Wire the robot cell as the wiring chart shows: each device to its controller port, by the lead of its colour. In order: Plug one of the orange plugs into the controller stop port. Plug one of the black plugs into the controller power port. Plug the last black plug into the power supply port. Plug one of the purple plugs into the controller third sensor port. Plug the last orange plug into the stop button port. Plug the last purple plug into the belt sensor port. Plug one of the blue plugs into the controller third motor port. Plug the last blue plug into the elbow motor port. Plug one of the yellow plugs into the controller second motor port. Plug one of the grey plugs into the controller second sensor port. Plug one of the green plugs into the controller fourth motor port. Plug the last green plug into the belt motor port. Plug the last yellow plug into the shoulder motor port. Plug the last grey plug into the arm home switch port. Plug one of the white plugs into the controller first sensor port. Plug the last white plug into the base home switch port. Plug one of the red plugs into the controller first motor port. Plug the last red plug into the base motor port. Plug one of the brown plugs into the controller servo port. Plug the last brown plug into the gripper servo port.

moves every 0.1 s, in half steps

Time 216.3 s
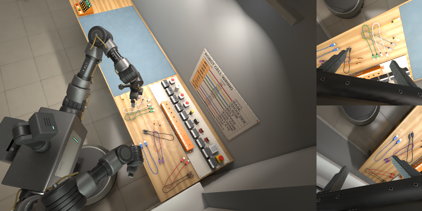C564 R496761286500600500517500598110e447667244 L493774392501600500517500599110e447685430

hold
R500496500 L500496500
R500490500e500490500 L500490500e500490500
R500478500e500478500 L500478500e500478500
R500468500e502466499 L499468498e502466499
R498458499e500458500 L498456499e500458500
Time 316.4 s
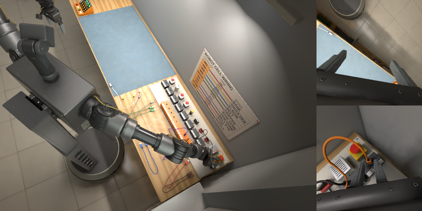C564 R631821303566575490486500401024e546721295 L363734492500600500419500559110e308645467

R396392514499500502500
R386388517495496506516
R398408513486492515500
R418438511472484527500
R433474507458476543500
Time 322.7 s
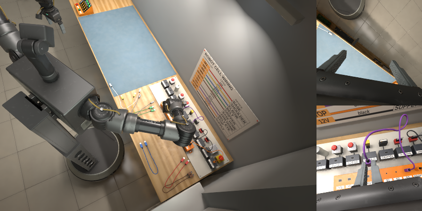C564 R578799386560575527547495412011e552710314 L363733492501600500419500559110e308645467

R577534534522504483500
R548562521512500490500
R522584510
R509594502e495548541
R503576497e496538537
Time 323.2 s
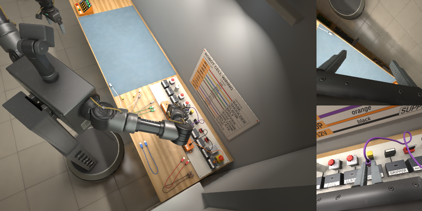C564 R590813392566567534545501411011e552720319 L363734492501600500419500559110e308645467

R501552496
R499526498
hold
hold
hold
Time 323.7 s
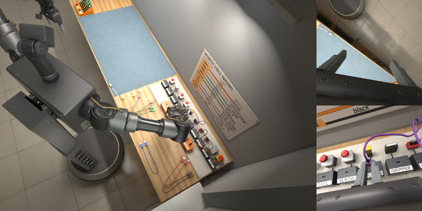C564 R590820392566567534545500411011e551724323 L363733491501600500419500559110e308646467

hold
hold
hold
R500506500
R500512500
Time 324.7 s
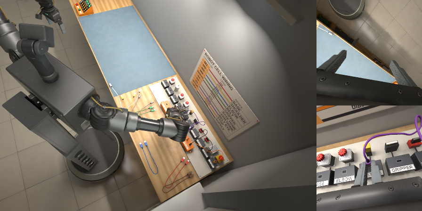C564 R590823391566567534545500411011e551726324 L363733491501600500419500559110e308645467

hold
hold
hold
hold
R500514500
R500524500
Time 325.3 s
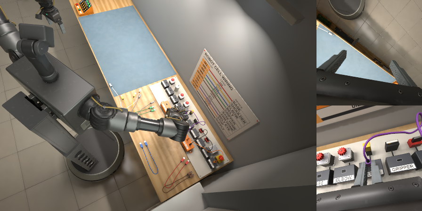C564 R590824391566567534545500411011e551727324 L363734491501600500419500559110e308646467

R500530500
R502530499
R502530499
R502520499497500503500
R502512499
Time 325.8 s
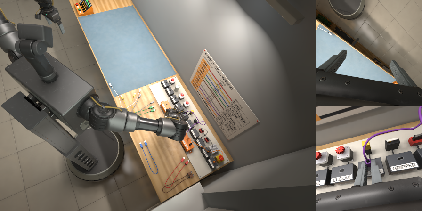C564 R589826391568565534545500411011e550729326 L362734491501600500419501559110e308646467

R502504499
R502500499
R502498499
hold
hold
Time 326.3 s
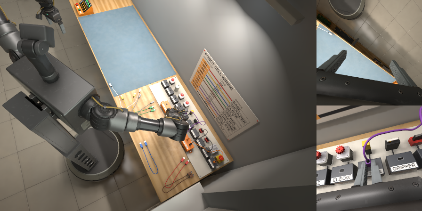C564 R590826391566567534545500411011e550728325 L363734491501600500419500559110e308646467

hold
hold
R500498500500500500515
hold
hold
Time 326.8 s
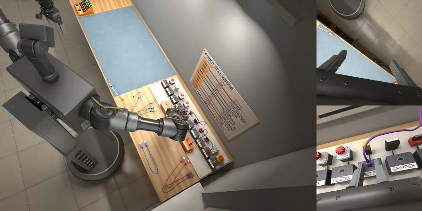C564 R590826391566567533545500411026e550728325 L363733491501600500419500559110e308645467

hold
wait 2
R500502500 L500498500
Re498496507 L500492500e500490500
R500502500e497494511 L500482500e500480500
Re494490516 L500474500e500472500
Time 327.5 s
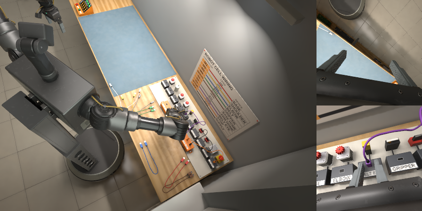C564 R590826391566567533545500411026e550727326 L363731492501600500419500559110e308644467

Re492490517 L499468498e500466500
Re491488519 L500462500e500460500
Re489488520 L500458500e501458502
Re487488520 L500458500e501458502
R499500498e487488518 L500460500e500458500
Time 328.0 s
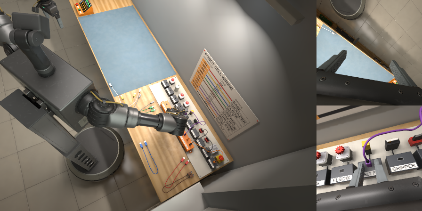C564 R590826392566567533545500411026e548724330 L363722492501600500419500559110e308635467

Re489490518 L500464500e500462500
Re489492514 L500468500e500468500
R500498500 L500476500e500478500
L500486500e500486500
hold
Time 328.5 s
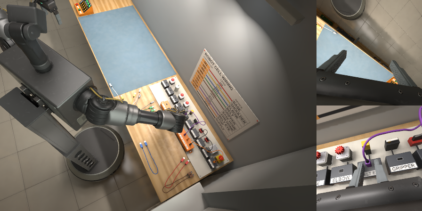C564 R590826391566567533545500411026e546723333 L363716492501600500419500559110e308628467

hold
hold
hold
R493486498500500500497
R483470492501500498497
R461444482
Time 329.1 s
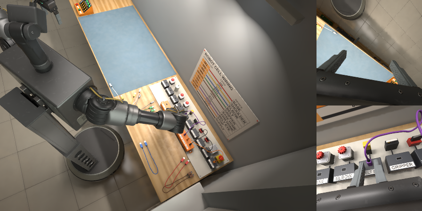C564 R588823391567566534545500411023e546721332 L363716492501600500419500559110e308628467

R439422468500502500500
R407402454501502502500e515444408
R390398445503502503517
R385410442510506512500
R395434447519510522500
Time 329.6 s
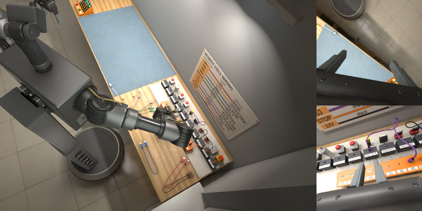C564 R565801379564568534542505410023e549709312 L363716491501600500419500559110e309627467

R414472454527518536500
R429500456535526548500
R442520457541534561500
R446530449543538569500
R440538436541542576500
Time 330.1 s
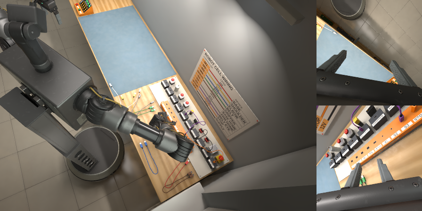C564 R549803368540580544508545411040e546703296 L363716492501600500419500559110e308627467

R432544424536544579500
R425548416532546582500
R422548412528546581500
R422548410522546583500 L500500500
R422546412516546585500
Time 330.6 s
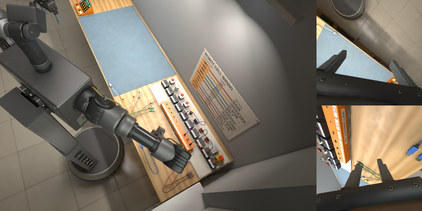C564 R531814349504583555443547433040e541700284 L363716492501600500419500559110e308627467

R428542417512544584500
R434536425507540579500
R445532439504532570500
R457526452502524558500
R472520469501516539500
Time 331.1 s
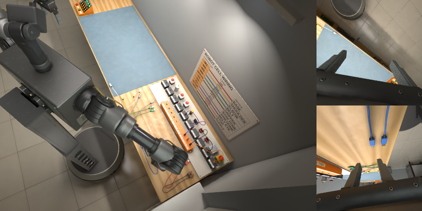C564 R518822333474574562411507455040e539706283 L363716491501600500419500559110e308627467

R482512480498510523500
hold
R495502497499502504500
hold
R500500500
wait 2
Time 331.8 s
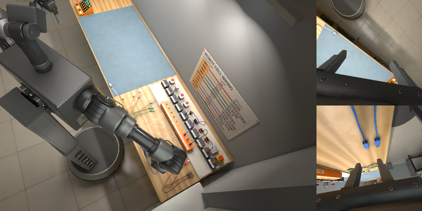C564 R516823332471572563409499458040e539708283 L363716492501600500419500559110e308627467

R499512504500500500487
R496524509
R496540514500498500500
R496548514499498498500
R495556512
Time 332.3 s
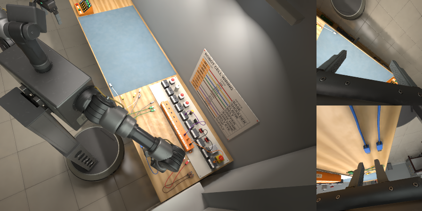C564 R516828333470572563409499458027e539715287 L363716491501600500419500559110e308627467

R496554509
R498546507
R499534504
R498520501500498500500
hold
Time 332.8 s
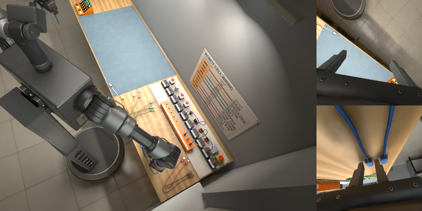C564 R515839335470572563410500457027e536724291 L363716491501600500419500559110e308627467

hold
R500500500500500500473
hold
hold
hold
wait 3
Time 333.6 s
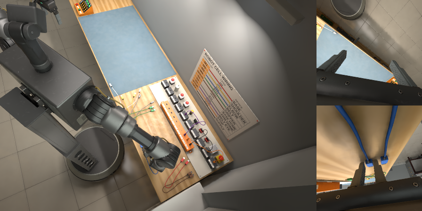C564 R515839335470572562410500457016e536725291 L363716491501600500419500559110e308627467

hold
hold
hold
R500484500
R500466500
R502434499
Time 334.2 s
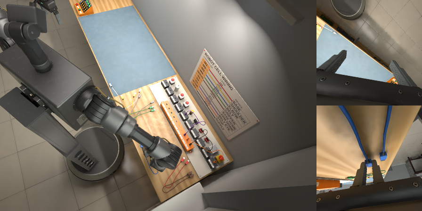C564 R515835335470572562410500457015e537722290 L363716491501600500419500559110e308627467

R503408503501500498500
R508402514501496489500
R512414528502490479500
R522444546501482462500
R532470559499474448500
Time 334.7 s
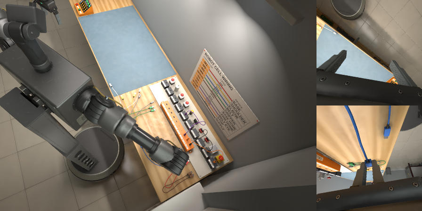C564 R518817340477575561413513452015e539703282 L363716491501600500419500559110e308627467

R543486577497466432500
R551488589492460423500
R556488598488456416500e520518546
R559486602482454416500
R556486600478454417500
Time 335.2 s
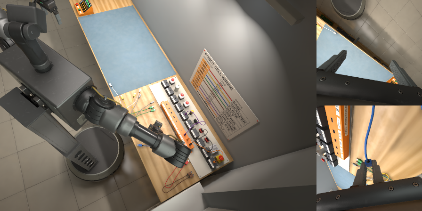C564 R531814363512585552462552424015e543705290 L363716491501600500419500559110e308627467

R556484600472454419500
R554486593468454420500
R559484587462454421500e518538599
R566488577459456424500e515532602
R575488572457460431500e511522603
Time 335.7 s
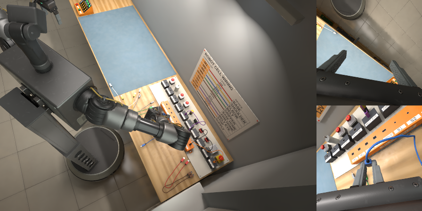C564 R545810384548578540524532408015e547714311 L363716491501600500419500559110e308628467

R585492563460468441500
R587496554466474454500
R571508537476484467500
R551520525486490481500
R526538511493496490500
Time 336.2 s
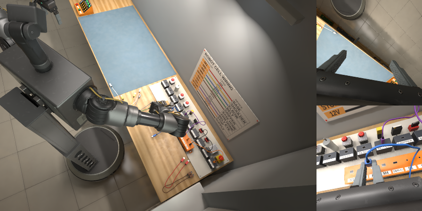C564 R562812394564569533545501410015e548717327 L363716492501600500419500559110e308627467

R511548503
R500544500
R498532501
R500516500
hold
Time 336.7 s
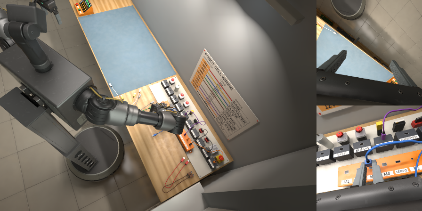C564 R562820395565569532545500411015e546722331 L363716492501600500419500559110e308627467

hold
hold
R498506499501498502500
R498512499
R498516499
R500516500
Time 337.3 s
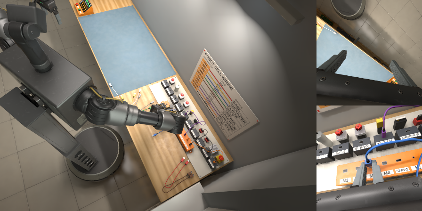C564 R562822394564569533545501411015e545723332 L363716492501600500419500559110e308627467

R502514499
R502512499
R498508501
hold
hold
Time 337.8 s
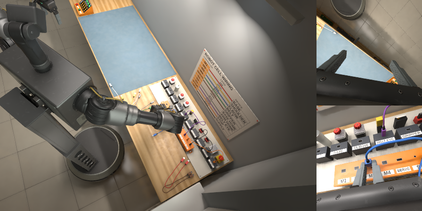C564 R562824394565569533545500411015e545724333 L363716491501600500419500559110e308627467

hold
R500512500
R500522500
R500528500
R500528500
R500526500
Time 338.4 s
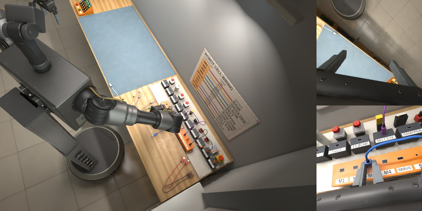C564 R562826394566568533545500411015e543726334 L362716491501600500419500559110e308627467

hold
R499510498
R499502498
R499498498
R500496500
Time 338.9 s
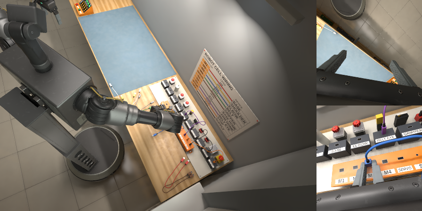C564 R562826394565568533545500411015e544726334 L363716492501600500419500559110e308627467

hold
hold
hold
hold
R498496499500500500510
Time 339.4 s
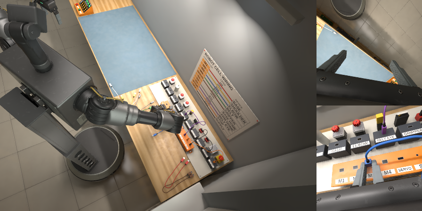C564 R562826394564569533546500411015e544726333 L363716492500600500419500559110e308627467

R498496499500500500509
hold
hold
hold
R495490497
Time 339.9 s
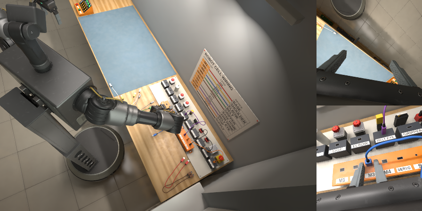C564 R562826394564569533545500411024e544725333 L363716491501600500419500559110e308627467

R485476492
R463450480
R441432469e517462474
R428432461496506507500e514468456
R427446463494512514516e500498437
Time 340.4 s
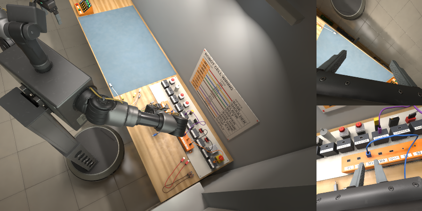C564 R550813388563572531544501410024e547719327 L363716491501600500419500559110e308627467

R445470476493514519500e482532432
R472488483495516518500e473550450
R490500486493518519500e470556477
R494504485493518519500e475548501
R492506486492522521500e483540526
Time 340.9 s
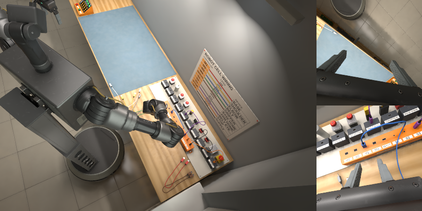C564 R544811384554582520531502405040e542728318 L363716491501600500419500559110e308627467

R486512479491536528500e495524554
R484516473489550534500e505500574
R482520466491562532500e512484576
R478522461491568526500e514474571
R475526457494570514500e513468573
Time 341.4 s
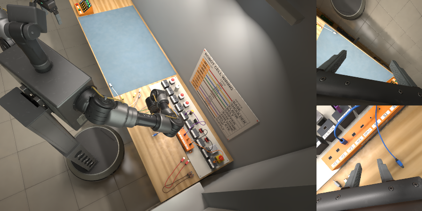C564 R540815377537593495488499401040e543728331 L363716492501600500419500559110e308628467

R475524457493570504500e510464583
R476524455489570491500e500464608
R479522456484568480500e485470634
R483518455474566468500e459476668
R487512456467564458500e430490683
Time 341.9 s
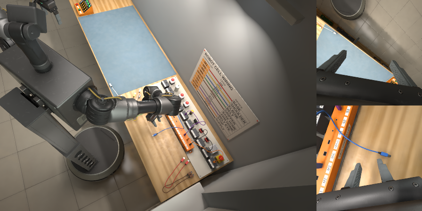C564 R535820367536588468442495419040e541721357 L363716491500600500419500559110e308627467

R491504461461554453500e405506676
R495500468462544455500e395524645
R496496480468530463500e406528605
R498496486476520474500e426526567
Re456516536
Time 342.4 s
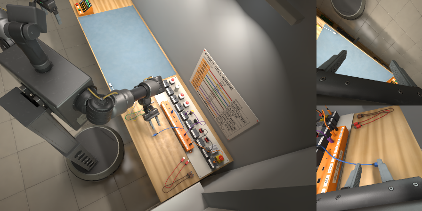C564 R533821360545560433417500444040e521725387 L363716492501600500419500559110e308628467

R501500498494504495500
hold
hold
hold
R498492501502502499500
R499484498506506500500
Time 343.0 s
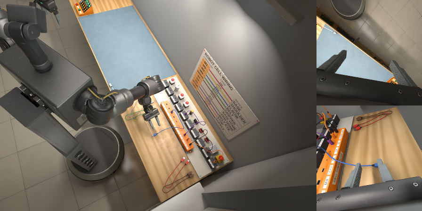C564 R533820360545559432416500445040e519726389 L363716492501600500419500559110e308627467

R501480498515516500500
R503482495521528500500
R502494493532546501500
R501506489536562502500
R504514486537576504500
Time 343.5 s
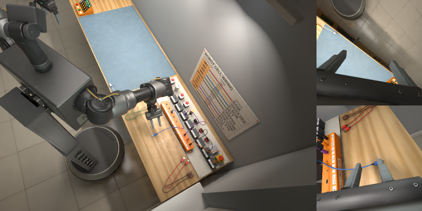C564 R533818359526572435405508471040e532717379 L363716492501600500419500559110e308628467

R504516486533586507500
R506514486528592509500e560480393
R504512486518594511500e543492404
R504510486506596515500e524510426
R505510488497594518500
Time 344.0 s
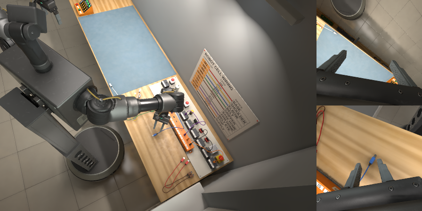C564 R534821356482583447407503537040e545714356 L363716491501600500419500559110e308628467

R504510491489586520500
R501514489483576522500
R500522492482558518500
R499530498486542515500e439578555
R499528502492524509500e450558542
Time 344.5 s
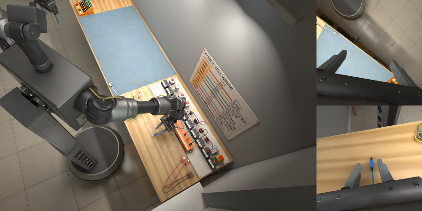C564 R535825354439571465449499586040e537728360 L363716491501600500419500559110e308628467

R501518502495512504500e469534522
R500510500
hold
R500502500
hold
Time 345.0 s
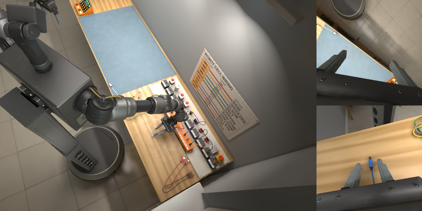C564 R535828354436569466454500589040e532733363 L363716491501600500419500559110e308627467

hold
R500498500 L500502500
Re509498495 L500508500e500510500
Re518496491 L499516498e500518500
Re525496486 L500526500e499528498
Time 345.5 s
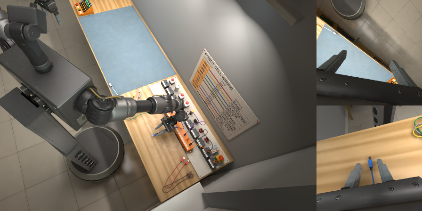C564 R535828354436569466454500589040e534733362 L363718491501600500419500559110e308629467

Re530496481 L500532500e499532498
Re533498476 L500538500e500540500
Re535498471 L500540500e500544500
Re533498470 L500542500e500544500
Re528500473 L500540500e500540500
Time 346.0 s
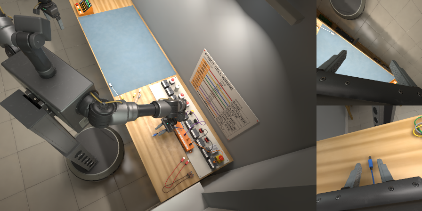C564 R535828354437570466454500589040e542732356 L363726492501600500419500559110e308638467

Re522504477 L500538500e500538500
Re517504480 L500532500e500532500
Re513504486 L500526500e500526500
R500500500 L499514498e499514498
L499506498
